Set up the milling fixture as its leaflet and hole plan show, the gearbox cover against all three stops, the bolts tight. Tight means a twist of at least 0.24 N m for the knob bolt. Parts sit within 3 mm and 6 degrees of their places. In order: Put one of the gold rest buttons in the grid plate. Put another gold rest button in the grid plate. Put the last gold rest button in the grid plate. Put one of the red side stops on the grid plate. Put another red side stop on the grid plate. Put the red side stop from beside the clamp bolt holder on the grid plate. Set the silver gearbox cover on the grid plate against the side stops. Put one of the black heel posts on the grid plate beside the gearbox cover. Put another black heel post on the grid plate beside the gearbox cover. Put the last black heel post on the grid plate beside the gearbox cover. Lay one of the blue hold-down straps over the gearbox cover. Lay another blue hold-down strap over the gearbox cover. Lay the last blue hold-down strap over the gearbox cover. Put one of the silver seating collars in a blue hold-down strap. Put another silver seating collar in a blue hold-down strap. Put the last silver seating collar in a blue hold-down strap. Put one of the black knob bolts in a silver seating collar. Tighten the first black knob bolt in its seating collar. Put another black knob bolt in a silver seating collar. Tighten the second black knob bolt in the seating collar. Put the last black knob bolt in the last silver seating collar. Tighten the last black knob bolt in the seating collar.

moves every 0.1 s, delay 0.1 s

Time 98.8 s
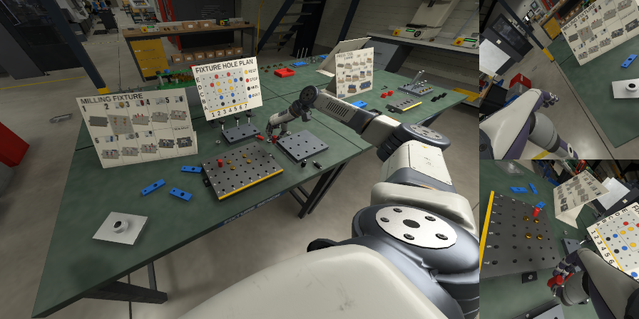C546 R534616396500600500402500520012t514533624i523561625m506560625r490542556l478542551e602567327 L356570254500600500548500412096t515512623i521394624m504394625r487393622l472396602e377572168 E472547

R443500491
R444500491
R447500490500499500500e475504516
R451500491
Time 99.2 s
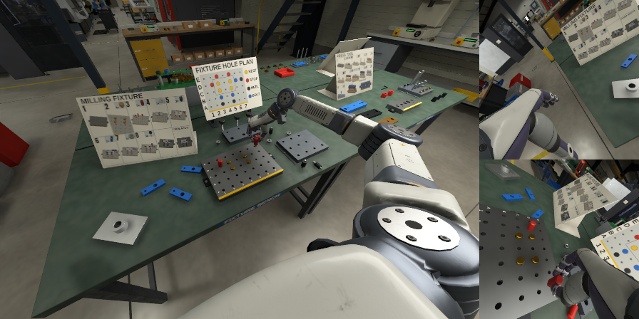C546 R513616392500600500402500520012t514533624i523561625m506560625r490542556l478542551e592570333 L356570254500600500548500412096t515512623i521394624m504394625r487393622l472396602e377572168 E472547

R463504494
R479510497
R493512499
R499508499
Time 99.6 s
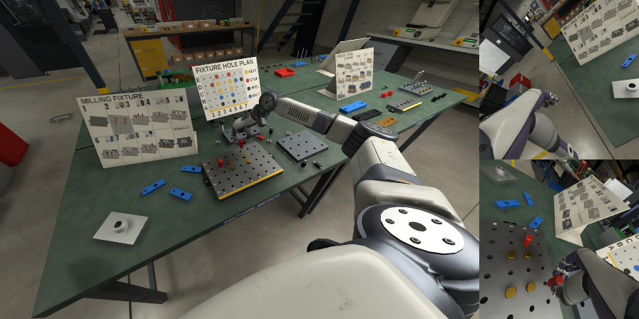C546 R501618390500600500402500519012t514533624i523561625m506560625r490542556l478542551e587571335 L356570254500600500548500412096t515512623i521394624m504394625r487393622l472396602e377572168 E472547

hold
hold
hold
hold
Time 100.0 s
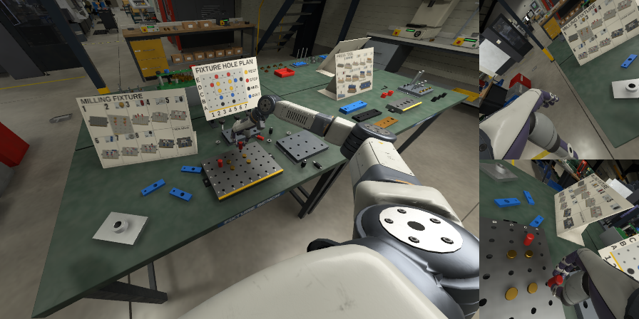C546 R500620390500600500402500519012t514533624i523561625m506560625r490542556l478542551e587572335 L356570254500600500548500412096t515512623i521394624m504394625r487393622l472396602e377572168 E472547

hold
R500501500499500502500
R500502499498500503500
R500503499498500503500t500511497i499492497r500501500
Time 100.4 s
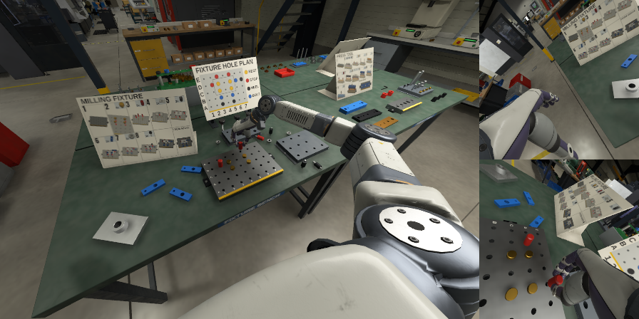C546 R500620389498600499402499519012t514533624i523561625m506560625r490542556l478542551e587572335 L356570254500600500548500412096t515512623i521394624m504394625r487393622l472396602e377572168 E472547

R500503500
R500505500
R500506500
R500509500
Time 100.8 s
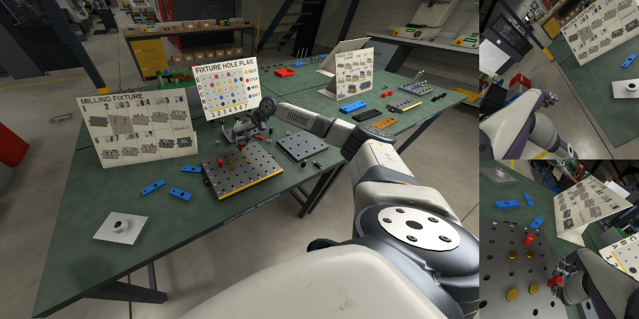C546 R500622389496600498402497519012t513532624i523560625m506559625r490543556l478542551e587573335 L356570254500600500548500412096t515512623i521394624m504394625r487393622l472396602e377572168 E472547

R500510500
hold
R500503500
hold
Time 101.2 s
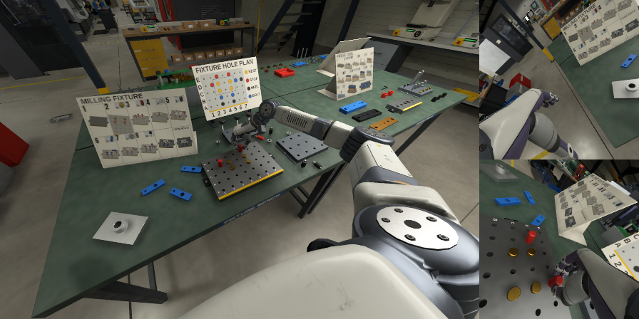C546 R500624389496600498402497519012t513532624i523560625m506559625r490543556l478542551e587574335 L356570254500600500548500412096t515512623i521394624m504394625r487393622l472396602e377572168 E472547

hold
Rt501506498i500497499m500497498
Rt501500500i500499500m500499500
Rt500498500i500502500m500502500
Rt500496500i500504500m500505500
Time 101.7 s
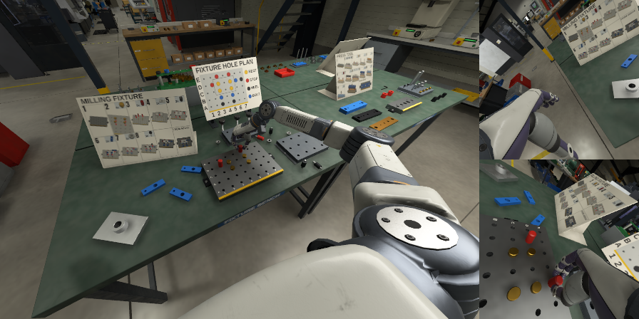C546 R500625389496600498402497519013t514531624i524560625m506560625r490543556l478542551e587574335 L356570254500600500548500412096t515512623i521394624m504394625r487393622l472396602e377572168 E472547

Rt500494500i500507500m500509500r500499502l500499501
Rt501495500i500507500r500499504l501497503
Rt501497500l500499504
Rm501501500r500499506l500499503
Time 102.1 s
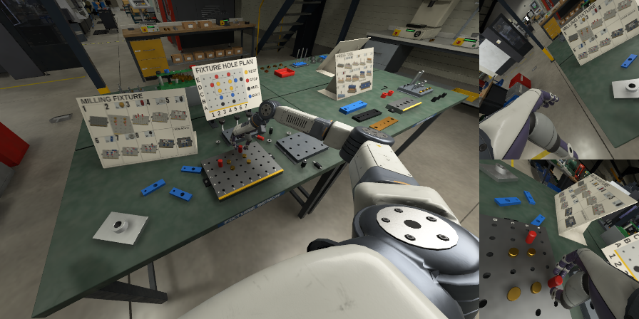C546 R500625389496600498402497519026t514526624i524566625m506567625r490542558l478541552e587574335 L356570254500600500548500412096t515512623i521394624m504394625r487393622l472396602e377572168 E472547

Rl500499505
Rr500499505
R500493500r500500502l501499504
R500480500r500500502
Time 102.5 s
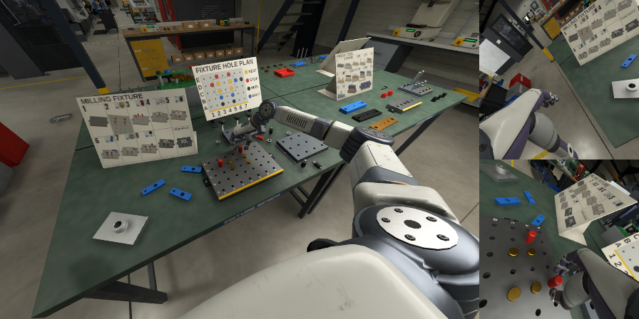C546 R500625389496600498402497519028t514525624i524568625m506569625r490541564l478539558e587574335 L356570254500600500548500412096t515512623i521394624m504394625r487393622l472396602e377572168 E472547

R500466500
R500456500
R500458499e501483504
R500466500499500500500
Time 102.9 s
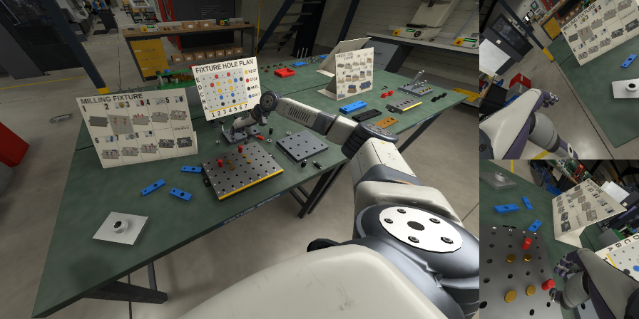C546 R500614389496600498402497519029t514525624i524569625m507569625r490541566l479539559e587571335 L356570254500600500548500412096t515512623i521394624m504394625r487393622l472396602e377572168 E472547

R500479500
hold
hold
R500500500
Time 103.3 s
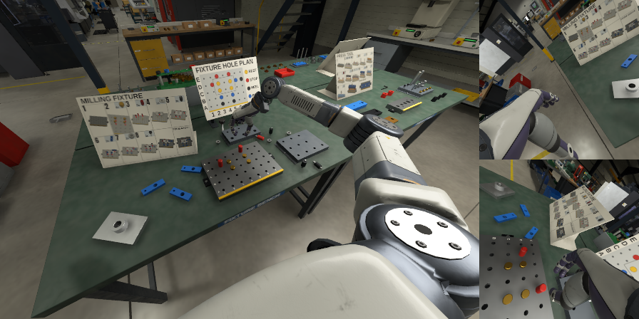C546 R500604389496600497402497519029t514525624i524569625m507569625r490541566l479539559e587567336 L356569254500600500548500412096t515512623i521394624m504394625r487393622l472396602e377571168 E472547

hold
B500499501
B500496508
B500489522
B500480539
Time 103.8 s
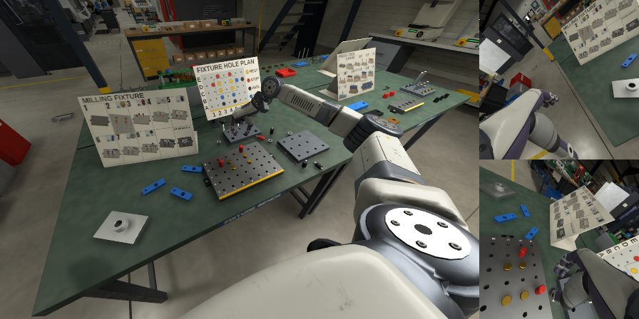C546 R500604389496600497402497519029t514525624i524569625m507569625r490541566l479539559e588567336 L356570254500600500548500412096t515512623i521394624m504394625r487393622l472396602e377571168 E472547

B500471554
B498465565
B496463570
B495462574
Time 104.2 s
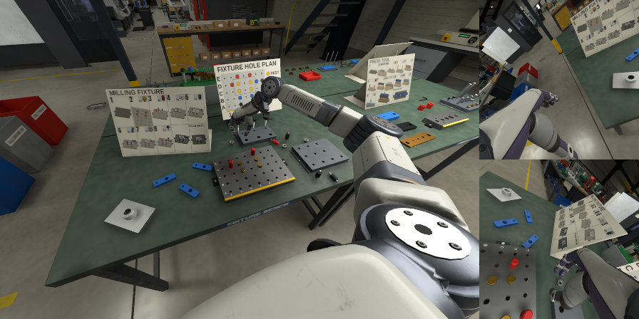C546 R500604389496600497402497519029t514525624i524569625m507569625r490541566l479539559e588567333 L356569254500600500548500412096t515512623i521394624m504394625r487393622l472396602e374572171 E472547

B493463573
B491466567
B491472556
B493479543
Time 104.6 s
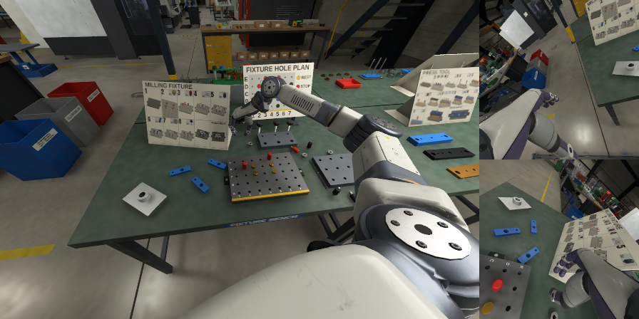C546 R500604389496600497402497519029t514525624i524569625m507569625r490541566l479539559e587567336 L356569254500600500548500412096t515512623i521394624m504394625r487393622l472396602e377572168 E472547

B495488527
hold
hold
hold
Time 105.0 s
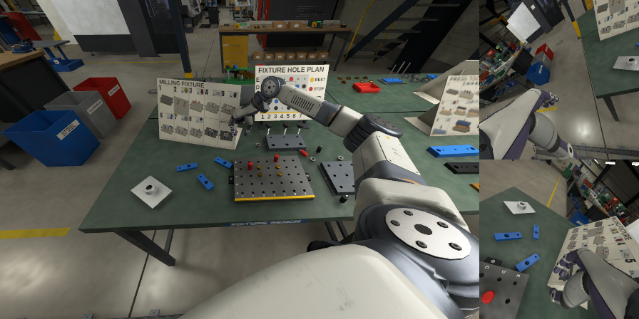C546 R500604389496600497402497519029t514525624i524569625m507569625r490541566l479539559e587567336 L356569254500600500548500412096t515512623i521394624m504394625r487393622l472396602e377572168 E472547

hold
hold
hold
hold
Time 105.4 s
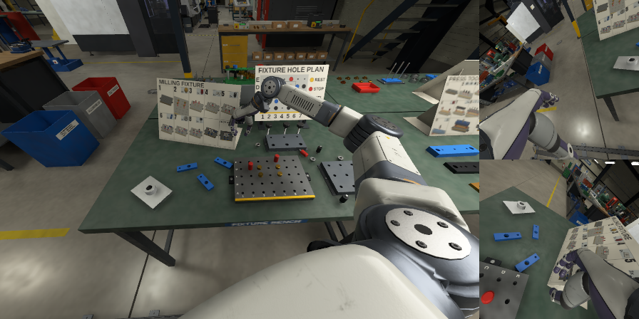C546 R500604389496600497402497519029t514525624i524569625m507569625r490541566l479539559e587567336 L356569254500600500548500412096t515512623i521394624m504394625r487393622l472396602e377571168 E472547

hold
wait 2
Ri500500501
Rt500495501i499506502m499495497
Rt500484503i497519503m498483485
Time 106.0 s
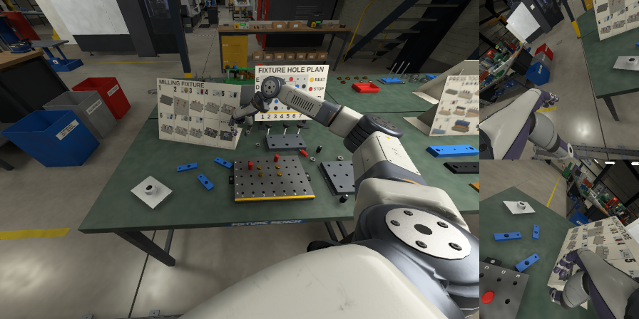C546 R500604389496600497402497519029t514525624i524569625m507569625r490541566l479539559e587567336 L356569254500600500548500412096t515512623i521394624m504394625r487393622l472396602e377571168 E472547

Rt501473501i495528500m499475465
Rt501471499i495530497m501481456
Rt501477497i494519496m501492469
Rm501500484
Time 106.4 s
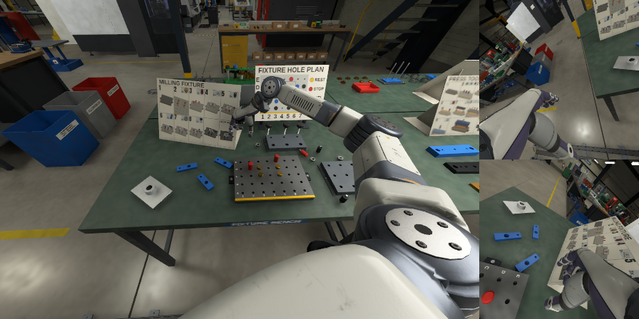C546 R500604389496600497402497519054t515501626i519596627m505544592r490541566l479539559e587567336 L356569254500600500548500412096t515512623i521394624m504394625r487393622l472396602e377571168 E472547

Rm500501494
hold
R503501500501499500500t500507501i500494501m500500498
R515504499503496500500t500516501i500489501
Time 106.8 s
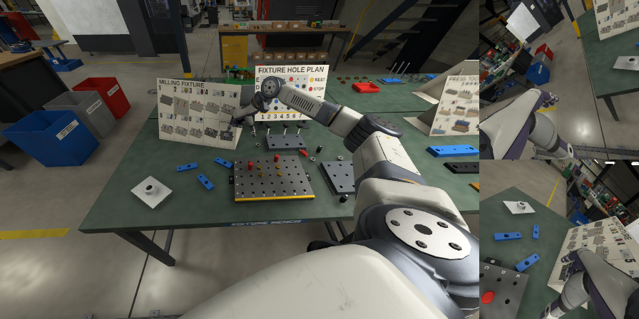C546 R500604389496600497402497519072t515488623i515605624m506544575r490541566l479539559e587567336 L356569254500600500548500412096t515512623i521394624m504394625r487393622l472396602e377571168 E472547

R530508498506493499500t500515501i500488501
R546512497509489499500t500512500i500491499
R557515497511486499500t500512500i500490500
R561516496512484499500t500514500i500488500
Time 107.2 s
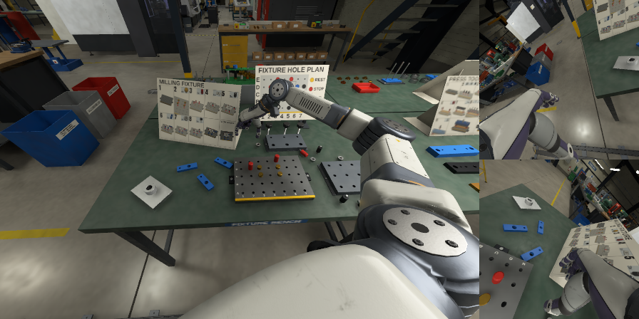C546 R510607389497600504401497511049t515504624i515592625m506544574r490541566l479539559e594567332 L356569254500600500548500412096t515512623i521394624m504394625r487393622l472396602e377572168 E472547

R562517496512484499500t500513500i500487500
R561517496512484499500t500510500i500489500
R561517497512485500500t500499500i500496500
R563517497513484501500t500502499i500496499m500500499r500500499
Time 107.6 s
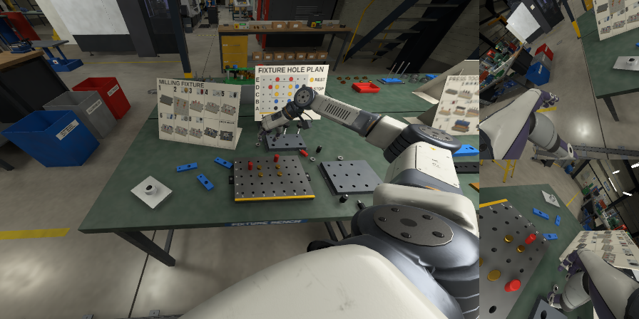C546 R533613389495598519401497490027t515519625i515577625m506544574r490541566l479539559e608564321 L356569254500600500548500412096t515512623i521394624m504394625r487393622l472396602e377572168 E472547

R563517497512484503500t500502500i500495500m500499500r500499500
R563517497512484503500m500500501
R562518497512485503500t500503500m500500501
R559517498512485503500t500504499i500496499m500501500
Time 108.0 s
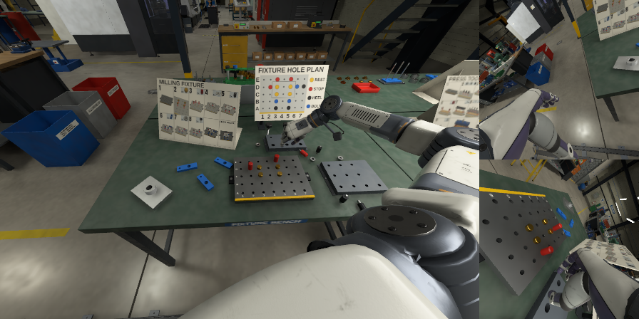C546 R556619388487594533405497469022t515521624i516572625m506543574r490540566l479539559e617558311 L356569254500600500548500412096t515512623i521394624m504394625r487393622l472396602e377572168 E472547

R551515498510487503500t500510498i500491498m500500497r500501498l500501498
R540511498508490502500t500502500i500497500m500500499r500501500l500501500
R527508499505493501500t500505499i500494499m500500498r500501498l500501499
R514504499503496500500t499495501i499505501m500500502r500500501l500500501
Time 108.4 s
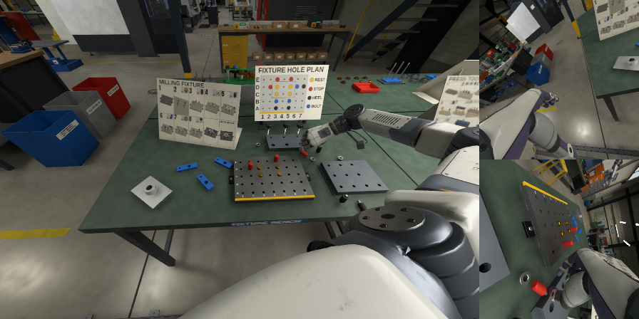C546 R577625388476587543412499453013t515527623i516566625m506543573r490541565l479539559e620555307 L356569254500600500548500412096t515512623i521394624m504394625r487393622l472396602e377572168 E472547

Rt500496501
hold
hold
hold
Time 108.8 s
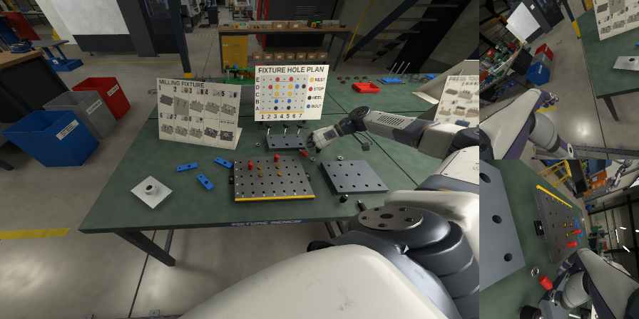C546 R579625388475586544413500451018t515523624i515570625m506543574r491541566l479539559e620555307 L356569254500600500548500412096t515512623i521394624m504394625r487393622l472396602e377571168 E472547

R498510503500498500500
R496520504499496499500
R496526505
R497522505
